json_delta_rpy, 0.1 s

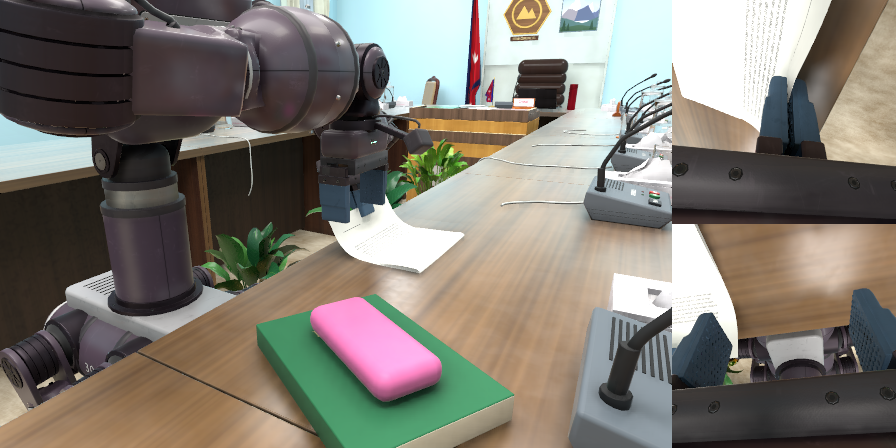R 548 -30 123, 0 0 -100, 0 -100 0, 94. L 460 158 56, 37 -1 -93, -93 2 -37, 2. Camera 856 -574 291, -51 81 -30, 85 53 -1

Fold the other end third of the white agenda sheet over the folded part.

{"left": {"position": {"x": 5.3, "y": -0.8, "z": 4.6}, "rotation": {"roll": 0.0, "pitch": 5.9, "yaw": 0.0}, "grip": 0.00}}
